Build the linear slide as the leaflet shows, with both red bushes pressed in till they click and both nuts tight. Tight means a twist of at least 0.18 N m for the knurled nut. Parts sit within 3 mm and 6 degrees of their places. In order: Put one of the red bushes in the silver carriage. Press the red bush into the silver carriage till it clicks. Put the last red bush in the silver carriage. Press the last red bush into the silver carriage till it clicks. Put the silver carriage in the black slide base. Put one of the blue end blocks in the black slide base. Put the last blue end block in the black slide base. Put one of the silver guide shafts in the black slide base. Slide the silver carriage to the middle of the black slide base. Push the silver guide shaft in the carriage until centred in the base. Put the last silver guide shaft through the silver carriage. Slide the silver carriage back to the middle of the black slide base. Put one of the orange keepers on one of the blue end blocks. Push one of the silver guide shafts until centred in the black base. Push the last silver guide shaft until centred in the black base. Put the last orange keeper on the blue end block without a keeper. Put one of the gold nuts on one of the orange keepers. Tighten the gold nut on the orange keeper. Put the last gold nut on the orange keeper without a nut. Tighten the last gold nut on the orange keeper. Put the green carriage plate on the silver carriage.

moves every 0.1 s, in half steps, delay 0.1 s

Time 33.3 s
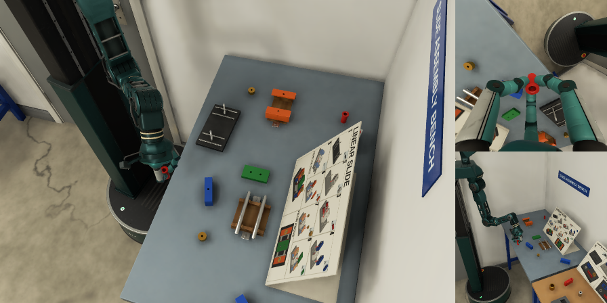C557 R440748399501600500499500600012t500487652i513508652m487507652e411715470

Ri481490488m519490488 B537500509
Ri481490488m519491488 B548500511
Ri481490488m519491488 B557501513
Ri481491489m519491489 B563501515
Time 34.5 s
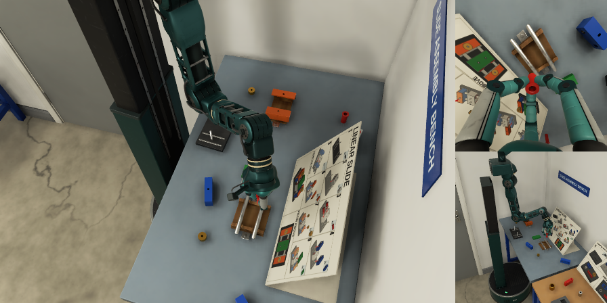C557 R513749374500600500488500599012t500487652i513508652m487507652e474715442

Ri481491489m519491489 B519500503
Ri481491489m519491489
Ri481491488m519491489
Ri481491488m519491489
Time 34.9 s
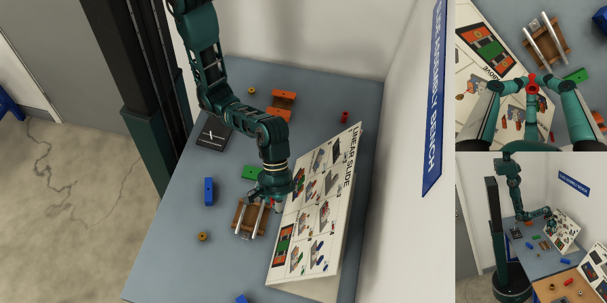C557 R517749373500600500487500599012t500487652i513508652m487507652e479715440

Rt500514493i480491488m519491489
Ri480491489m519491489
Ri480491489m520491489
Ri481491489m519491489
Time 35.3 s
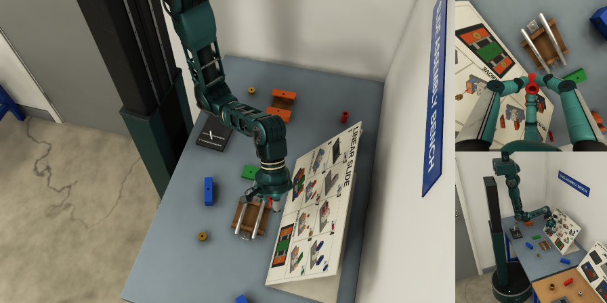C557 R517749373500600500487500599012t500487652i513508652m487508652e478715441

Ri481491488m519492489
Rt500513493i481492489m519492489
Ri481492489m519492489
Ri481492489m519492489
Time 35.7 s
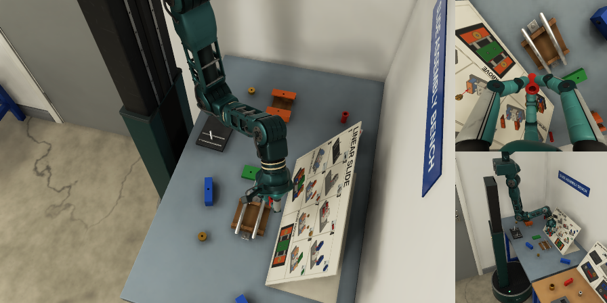C557 R517748373500600500487500599012t500487652i513508652m487508652e478715441

R509496516500502500500i481492489m519492489
R521490540500504500500i481492489m519492489
R535484565500502500500i481492489m519492489
R545478583500498500500i481492489m519492489
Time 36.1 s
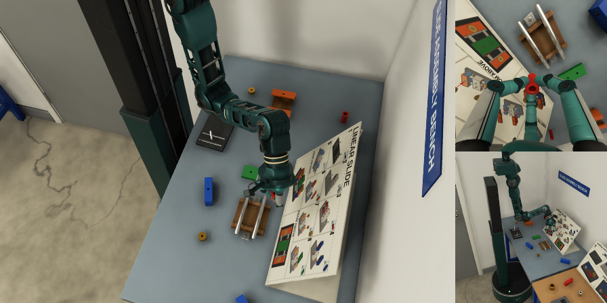C557 R521747380500600500489500599012t500487652i513508652m487508652e478716443

R556476592500490500500i481492489m519492489
R560478594501484502500i481492489m519492489
R561484595503478500500i481492489m519492489
R558490595503474500500i481492489m519492489
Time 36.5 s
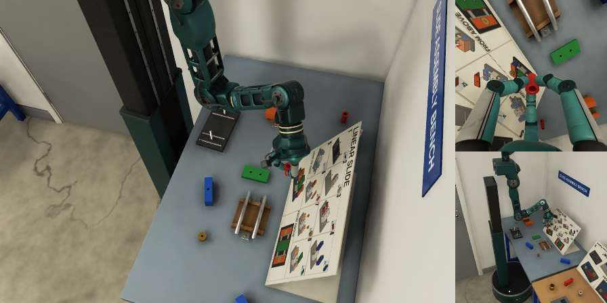C557 R532742400500600499479501598012t500487652i513508652m487508652e478716446

R552500600502470499500i481493489m519492489
R547508603502470499500i481493489m519492489
R544514605503468500500i481493489m519492489
R544518602503468500500i481493489m519492489
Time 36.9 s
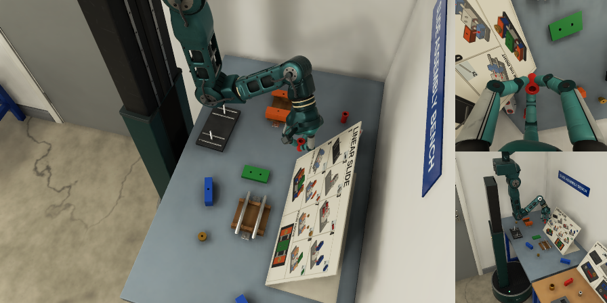C557 R542743421500600499459501591012t500487652i513508652m487508652e478716449

R553518597503466500500i481493489m519492489
R563514591502464499500i481493489m519492489
R579512579502462499500i481493489m519492489
R592512566503462500500i481493489m519492489
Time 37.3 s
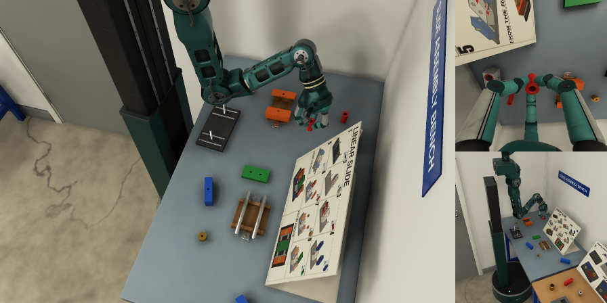C557 R555746440500600499437501578012t500487652i513508652m487508652e483715451

R602514544503462500500i481493489m519492489
R609518525502462499500i481493489m519492489
R606522503502466499500i481493489m519492489
R597526487502472499500i481493489m519493489
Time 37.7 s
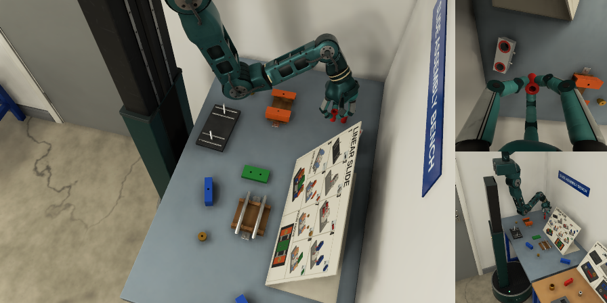C557 R576750446499600500419500559012t500487652i513508652m487508652e499712452

R579526479500480497500i481493489m520493489
R558524476500486497500i481493489m520493489
R535516483500492497500i481493489m520493489
R515506490i481493489m520493489
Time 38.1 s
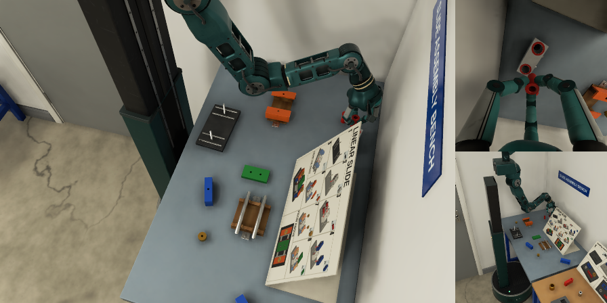C557 R589755443500600500413500550012t500487652i513508652m487508652e509708451

Ri481493489m520493489
Ri481493489m520493489
Ri481494489m520493489
Ri481494489m520493489
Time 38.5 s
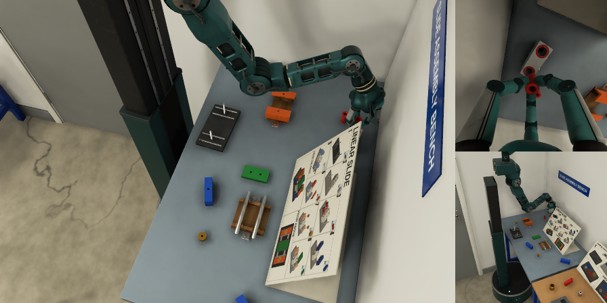C557 R589755442500600500413500550012t500487652i513508651m487508652e509708451

Ri480494489m520493489
Ri480494489m520493489
Ri480494489m520493488
R502504499i480494489m520493488
R505510496i480494489m520492488
R507512496i480493489m520492489
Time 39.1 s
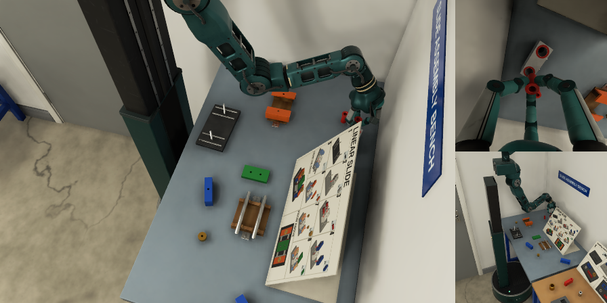C557 R589756442500600500413500550012t500487652i513508651m487508652e509708450

R509512495t500514493i480493489m521492489
R507508496i480493489m521492488
Ri480494489m521492488
Rt500513493i480494489m520492488
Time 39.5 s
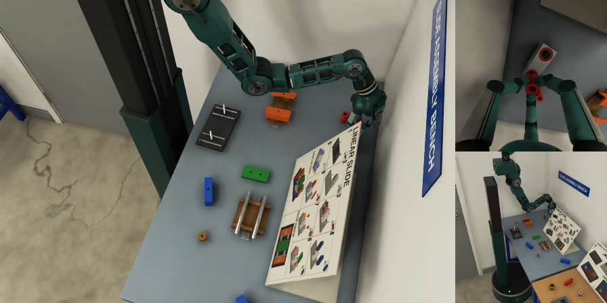C557 R591758441500600500413500550012t500487652i513508651m487508652e510707450

Ri480494489m520493488
Ri481494489m520493488
Ri480494489m520493488
Ri480494489m520492488
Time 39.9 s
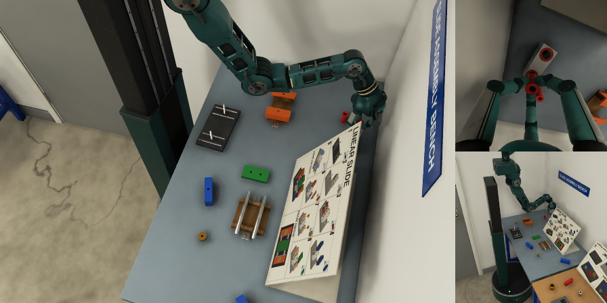C557 R591758441500600500413500550012t500487652i513508651m487508651e510707450

Ri480494489m521492488
Ri480494489m521492488
R500504500i480494489m521492488
R500508500i480494489m521492488
R500512500i480494489m521492488
R500512500i480494489m521492488
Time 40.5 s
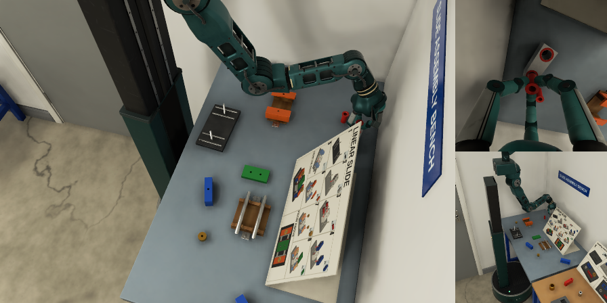C557 R591759441500600500413500550012t500487652i513508651m487508652e510707450

R498512501i480494489m521492488
R500512500i480494489m521492488
R500512500i480494489m521492488
R500512500i480494489m521492488
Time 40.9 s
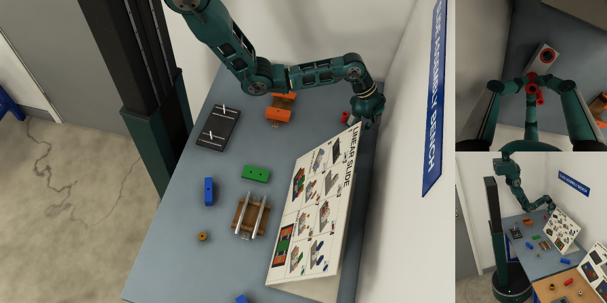C557 R591761441500600500413500550012t500487652i513508651m487508652e509707450

R500512500i480494489m521492488
R500512500i480494489m521492488
R499508498i480494489m521492488
R499504498i480494489m521492488
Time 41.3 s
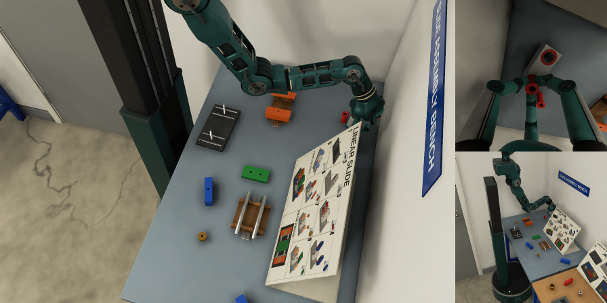C557 R591764441500600500413500550012t500487652i513508651m487508652e509707450

Ri480494489m521492488
Ri480494489m521493488
Ri480494489m521493488
Rt500507497i489497495m511496495
Rt500499500i499500500m501500500
Ri501500500m499500500
Rt500499500i501501500m499501500
Rt500498499i502501499m499501499
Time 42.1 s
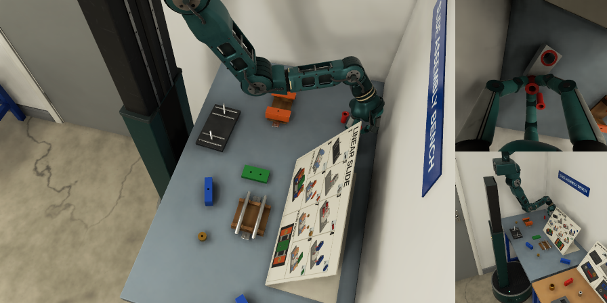C557 R591764441500600500413500550016t500485652i515508652m485509652e509707450

Rt500497499i502501499m498501499
Rt500492500i506503500m494503500
hold
Ri503502501m496502501
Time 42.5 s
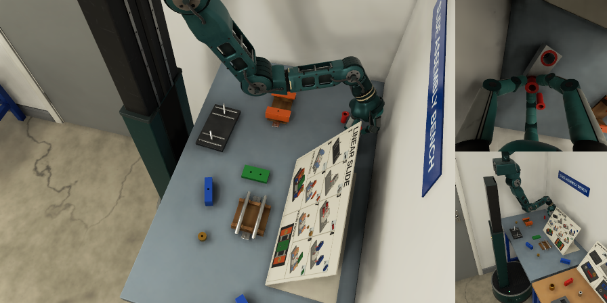C557 R591764441500600500413500550025t500480652i518510652m482511652e509707450

Ri501501501
R500498500
R500492500t500499500
R497488500501500502500
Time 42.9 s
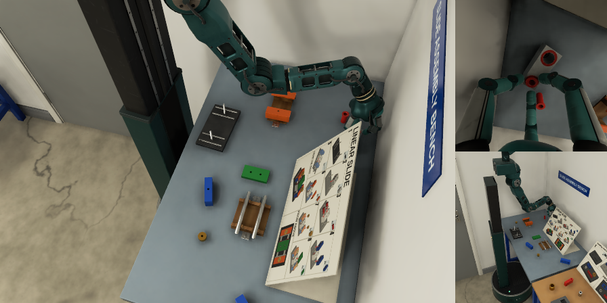C557 R591763441500600500413500550031t500477652i520512653m479512652e509707450

hold
R500498500
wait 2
Rt500504500i495497500m504498500
hold
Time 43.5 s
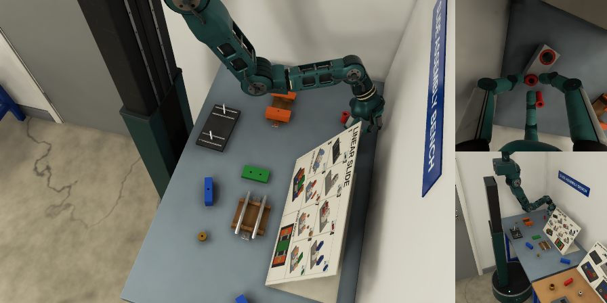C557 R591763441500600500413500550031t500476652i520512653m479512652e509707450

Rt500504500i495497500m504497500
Rt500504501i495497500m504497500
Rt500504500i495497500m504497500
Rt500505500i495497500m504497500
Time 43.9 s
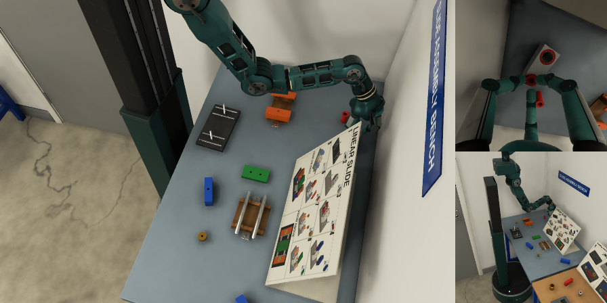C557 R591763441500600500413500550019t500481653i514508653m484509653e509707450

Rt500506500i495497500m505497500
Rm505497500
Rt500505500
Rt500505498i493496497m506496497
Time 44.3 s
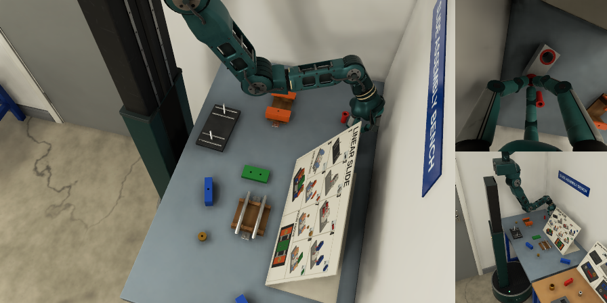C557 R591763441500600500413500550007t500488653i509505653m490506653e509707450

R500502500t500502500i500500499m501499500
R500506500
R500510500
R500508500
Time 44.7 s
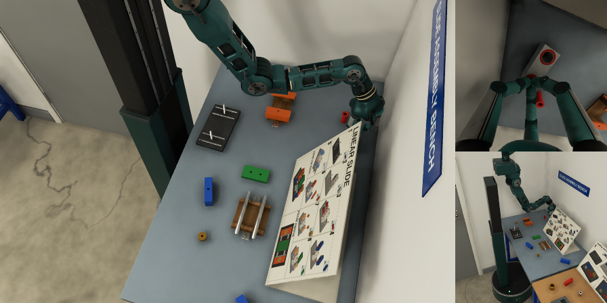C557 R591763441500600501413500550003t500490653i508505652m491505653e509707450

R500506500
R499508498
R499508498
hold
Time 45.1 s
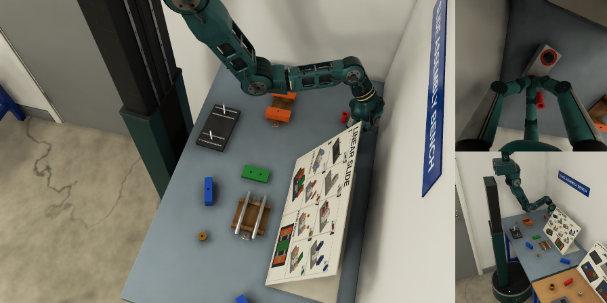C557 R591764441500600501413500550003t500490653i509505652m492505652e509707450

Ri500500501
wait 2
R500490500t500494500i505503501m494504501
R498474507500496500500t500489499i512507500m487507500
R492474533500486500500t500484500i515509500m484509500
R481488561500476500500t500482500i516509500m484509500
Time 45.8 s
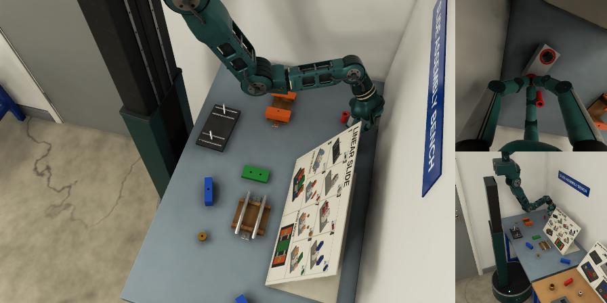C557 R591761442500600501412500548018t500483652i515509652m485509652e508708451

R478498572500472500500i512507500
R480502568500472500500i507504500
R483504554500478500500t500497500
R490504538500484500500
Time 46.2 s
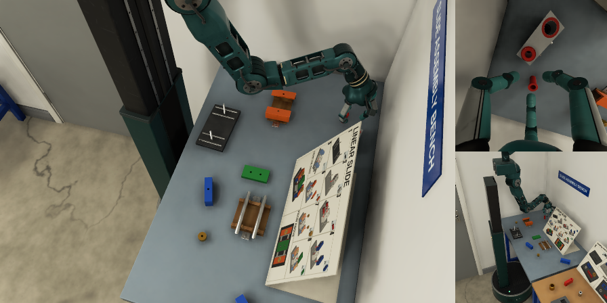C557 R586760456500600500405500530049t500468653i528516653m472516653e504710454

R496504520
hold
hold
hold
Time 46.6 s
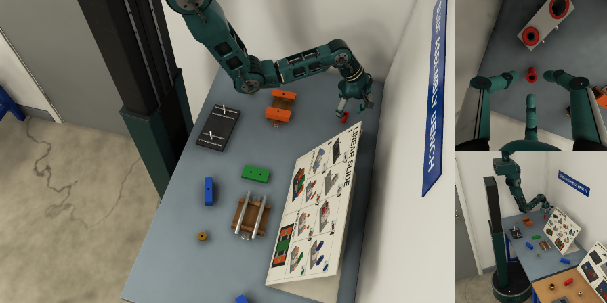C557 R585761460500600500403500525050t500467653i529517653m471517653e503710455

hold
R500520500
R498540501
R497548500
R497540500500498500500
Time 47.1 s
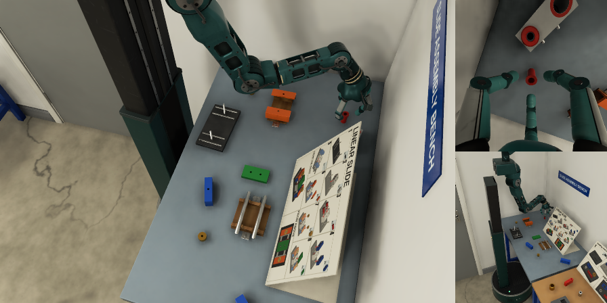C557 R585766460500600500403500526050t500467653i529517653m471517653e503710455

R500524500
R500508500
R500500500
hold
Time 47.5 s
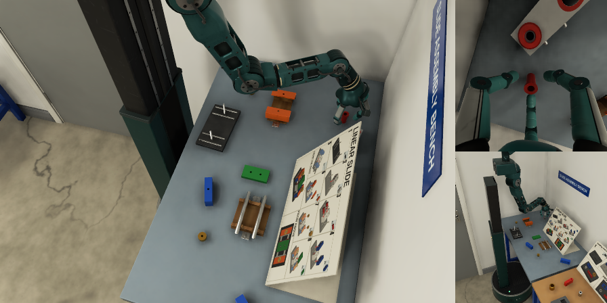C557 R585771460500600500403500525050t500467653i529517653m471517653e503710455

Rt500503500i497499500m503498500
Rt500509500i493496500m508495500
Rt500512500i489494500m511494500
Rt500512500i489494500m511494500
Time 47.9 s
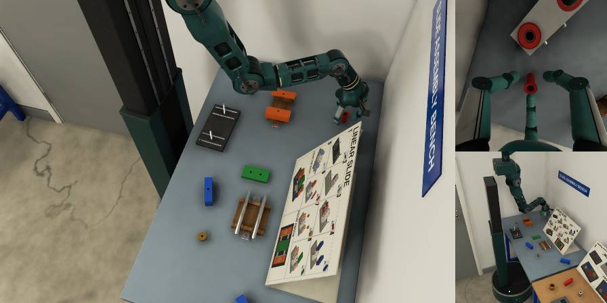C557 R585771460500600500403500525040t500472653i525515653m476514653e502710455

Rt500512500i489494500m511494500
Rt500504499i495497498m505497498
Rt500513494i484491491m516491491
Rt500501500i496498500m501499500
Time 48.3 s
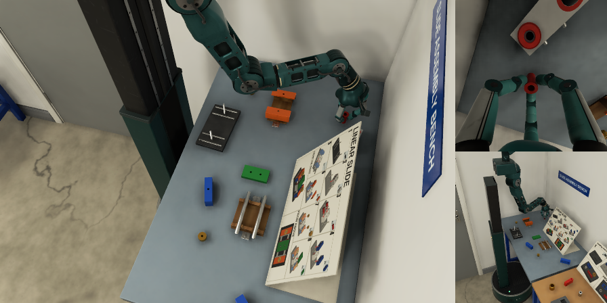C557 R585771460500600500403500525017t500483652i514508652m486508652e502710455

Rt500507498i493496498m508495497
Rt500515493i482490490m520488488
R500496500t500521488i475486482m527484481
R500476500500502500500t500517490i479488485m524486484
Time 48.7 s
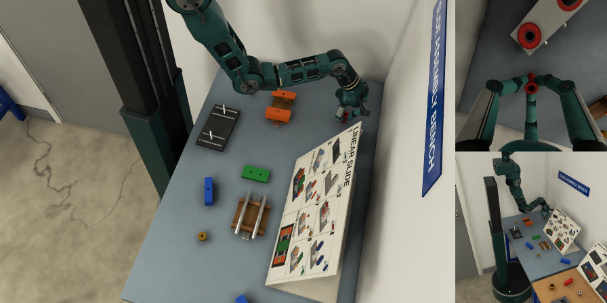C557 R585771460500600500403500525012t500486652i512507652m487508652e502710455

R500452494500506500500t500515492i481489488m521488486
R499434474500512500500t500513493i483490489m520488487
R498428449500518500500
R497440423500520500500t500514492i482490488m522487485
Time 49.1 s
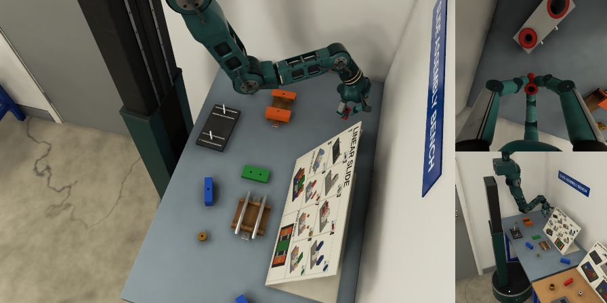C557 R585760457500600500405500531012t500486651i512507651m487508652e503710454

R495462406500520500500t500515492i481490488
R496486403500518503500
R496502410500518503500
R496512432498514501500
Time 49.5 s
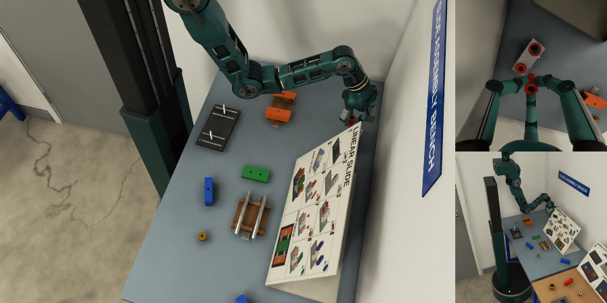C557 R584753438500600501410499543012t500486651i512507651m487508652e504710448

R498516454499510498500
R499512477
hold
hold
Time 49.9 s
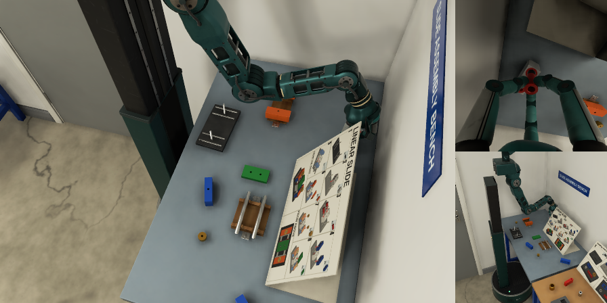C557 R584756430500600501413500549012t500486651i512507651m487508652e504710446

R500500500
Ri481491488
hold
Rt500514492i481491488
Ri481491488
Ri481491488
R500504500i481491488m522486485
R498510501t499515492i481491488m523486484
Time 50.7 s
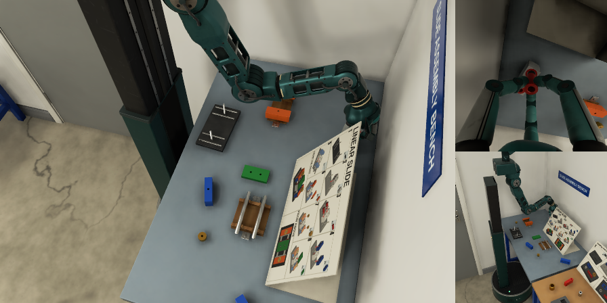C557 R584756430500600500413500549012t500486651i512507651m487508652e503710446

R498512501i480491488m523486484
R500512503i480491488m523486484
R500512503i480491488m522486485
R500512500i480491488m522486485
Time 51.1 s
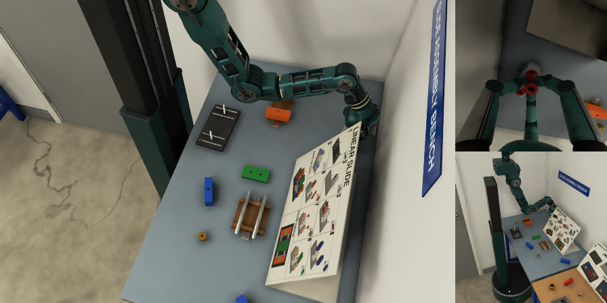C557 R583759430500600500413500549012t500486651i512507651m487508652e503710446

R499512498t499515492i480491488m522486485
R499512498t499515492i481491488m522486484
R500512500t499515492i481491488m522486484
R502510499t499515492i481491488m522486484
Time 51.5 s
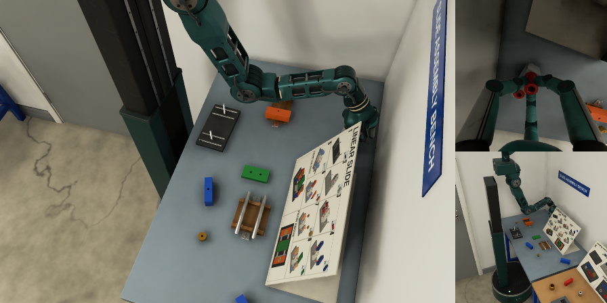C557 R583761430500600500413500549012t500486651i512507651m487508652e503710446

R502510499t499515492i480491488m522486485
R499512498t499515492i480491487m522486484
R499512498t499515492i480491487m522486484
Rt499515492i480491487m522486484
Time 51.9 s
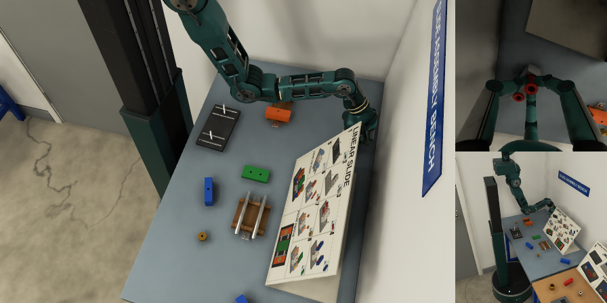C557 R583764430500600500413500549012t500486651i512507651m487508652e502710446

Rt499515492i480491487m523486484
R500500500t499515492i480491487m523485484
Rt499516492i479491487m523485484
Rt499513493i482492490m520487487
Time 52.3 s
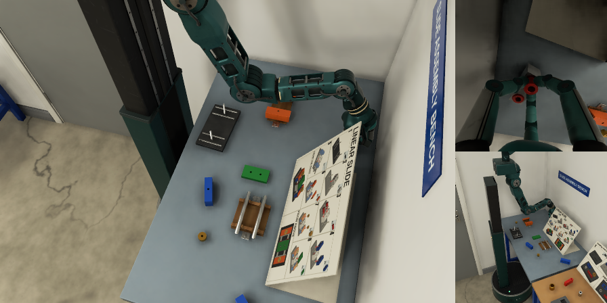C557 R583764430500600500413500549012t500486651i512507651m487508652e502710446

Rt500506497i492497496m509494495
Rt500499500i501500500m499500500
Rt500499500
Rt500498500i501501500m499501500
Rt500498500i501501500m499501500
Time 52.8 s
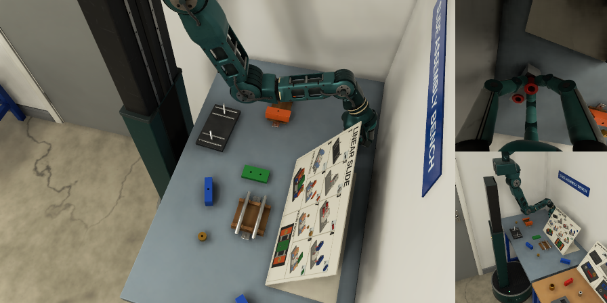C557 R583764430500600500413500549016t500484652i514508652m485509653e502710446

Rt500496500i504502500m496502500
Rt500494500i506503500m495503499
Rm496502500
Rt500496500
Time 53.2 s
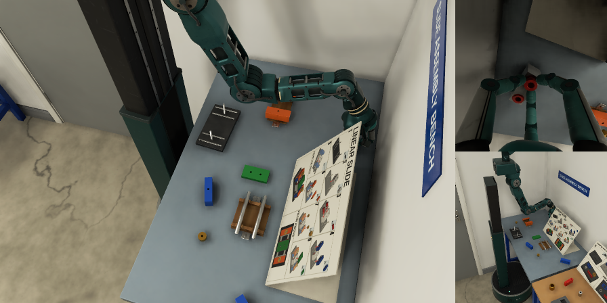C557 R583764430500600500413500549027t500478652i518511652m481511652e502710446

Rt500498501
R500496500
R502490499i501501501
R502490499
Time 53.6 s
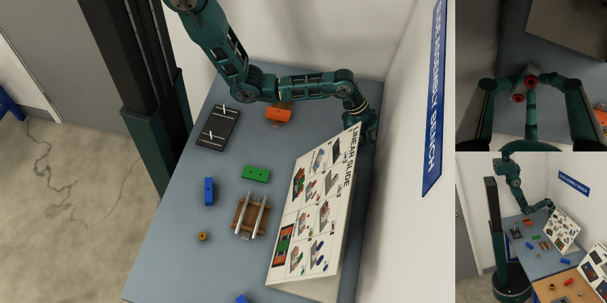C557 R583763430500600500413500549030t500476653i520511652m480512652e503710446

hold
R500498500
hold
Rt500502500i498499500m501499500
Rt500506500i495497500m504497500
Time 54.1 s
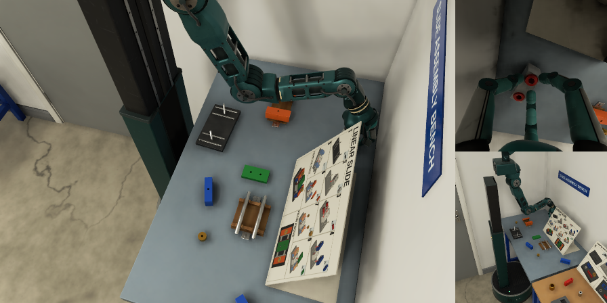C557 R584762430500600500413500549030t500477653i521512653m480512652e503710446

hold
Rt500506500i495497500m504497500
Rt500506500i495497500m505497500
Rt500506500i495497500
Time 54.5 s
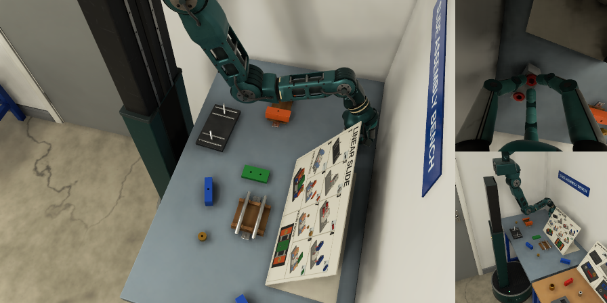C557 R584762430500600500413500549017t500484653i515509653m485509653e503710446

Rt500506500i495497500m505497500
Ri495497500m505497500
Rt500504498i494497497m505497497
Rt500501500i498499500m503499500
